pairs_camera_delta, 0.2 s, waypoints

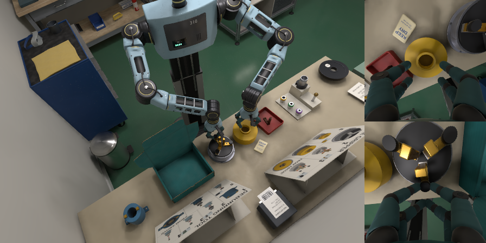R 167 62 1175, 14 53 84, -89 44 -13, 14, tips 18 -15 130, 19 15 130, -19 5 128, -19 -5 128. L 337 5 1148, 15 53 84, -99 11 10, 53, tips 19 35 131, 19 -35 131, -19 -34 131, -19 35 131. Base. Camera 1138, -15 -53 -84

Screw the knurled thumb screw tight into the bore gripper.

R: position x=+12 y=-2 z=-1 rotation rx=+5.1 ry=+20.2 rz=+31.2 grip=-14 thumb thumb_x=+0 thumb_y=+12 thumb_z=-5 index index_x=+0 index_y=-19 index_z=-8 middle middle_x=+0 middle_y=-15 middle_z=-8 ring ring_x=+0 ring_y=+15 ring_z=-8 | L: position x=+0 y=+0 z=+0 grip=+1 thumb thumb_x=+0 thumb_y=+0 thumb_z=+0 middle middle_x=+0 middle_y=+0 middle_z=+0 ring ring_x=+0 ring_y=-1 ring_z=+1 | base forward=+0 left=+0 turn_left=+0.0
